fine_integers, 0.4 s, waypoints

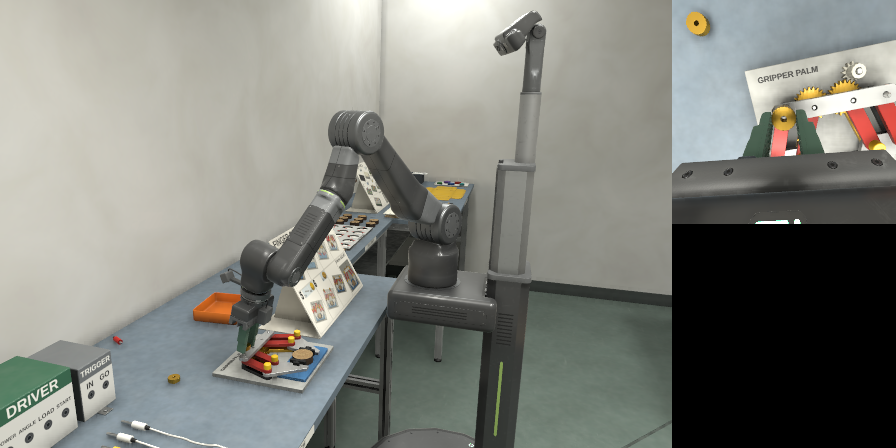R 429 478 75, 23 -3 -97, -10 -99 0, 26. Base. Camera -125 1458 644, 31 -92 -24, -95 -32 0
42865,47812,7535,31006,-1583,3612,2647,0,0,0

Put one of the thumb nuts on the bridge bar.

42904,47868,7245,31034,-1764,3570,0,-10,10,1
